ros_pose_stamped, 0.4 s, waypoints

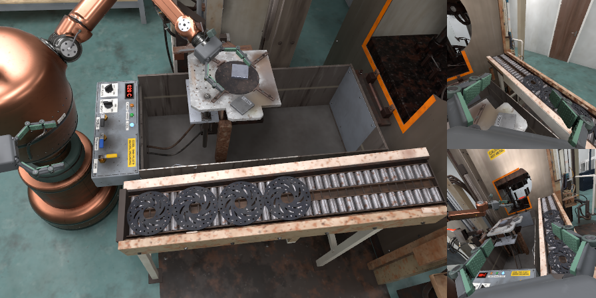R 441 -54 1140, 51 84 -17, 84 -53 -10, 138. L 696 540 1128, 95 -4 -31, -12 -97 -23, 138. Camera 1119 -221 2081, -25 44 -86, 79 60 8
right_pose: {position: {x: 0.4408, y: -0.0537, z: 1.1395}, orientation: {x: -0.684, y: -0.342, z: -0.543, w: 0.345}}
right_gripper: {position: 0.1380}
left_pose: {position: {x: 0.6957, y: 0.5400, z: 1.1279}, orientation: {x: -0.800, y: 0.117, z: -0.585, w: 0.060}}
left_gripper: {position: 0.1380}

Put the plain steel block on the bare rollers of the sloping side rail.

right_pose: {position: {x: 0.4405, y: -0.0539, z: 1.1397}, orientation: {x: -0.684, y: -0.342, z: -0.544, w: 0.345}}
left_pose: {position: {x: 0.6160, y: 0.6717, z: 1.0959}, orientation: {x: -0.808, y: -0.087, z: -0.565, w: 0.144}}
